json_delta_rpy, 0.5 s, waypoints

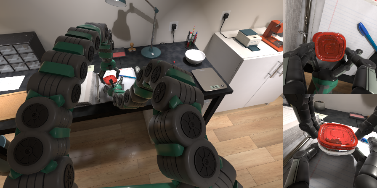R 756 157 27, 85 39 -34, 46 -88 14, 79, tips 0 -24 147, 12 95 133, -12 48 147. L 768 149 65, -1 3 -100, 42 -91 -4, 75, tips 0 47 146, 12 -45 147, -12 -45 147. Camera 28 -5 739, 66 -4 -75, -6 -100 0

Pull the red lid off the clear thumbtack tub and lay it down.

{"right": {"position": {"x": 2.8, "y": -7.6, "z": 0.9}, "grip": 0.67, "thumb": {"thumb_x": 0.0, "thumb_y": -3.7, "thumb_z": 0.2}, "index": {"index_x": 0.0, "index_y": 1.0, "index_z": 0.0}, "middle": {"middle_x": 0.0, "middle_y": 4.2, "middle_z": 0.3}}, "left": {"position": {"x": 0.0, "y": 0.0, "z": 12.1}, "grip": 0.48, "thumb": {"thumb_x": 0.0, "thumb_y": -13.6, "thumb_z": -1.1}, "index": {"index_x": 0.0, "index_y": 9.8, "index_z": -1.0}, "middle": {"middle_x": 0.0, "middle_y": 12.8, "middle_z": -0.9}}}
